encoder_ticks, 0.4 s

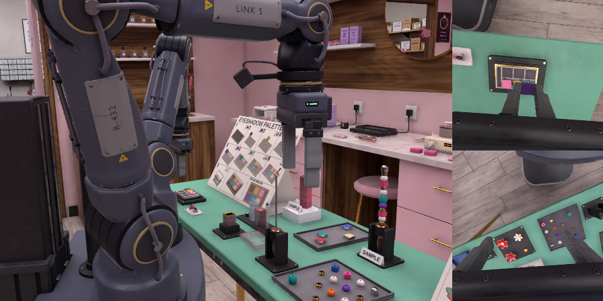R joints -36 -5 -15 105 -20 87 24, 323 -205 293, 0 0 -100, 0 100 0, 110. L joints 42 18 -45 92 12 55 -68, 145 632 97, 0 -1 -100, -34 94 0, 21. Torso joints 530. Base. Camera 134 -828 451, 12 97 -19, 99 -12 -2
1638,1993,1883,3247,1823,3040,2320,110,2525,2250,1540,3100,2185,2677,1269,21,530,0,0,2048

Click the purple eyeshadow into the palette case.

1638,1994,1883,3247,1822,3040,2321,110,2583,2317,1574,3110,2246,2608,1218,16,530,0,0,2048
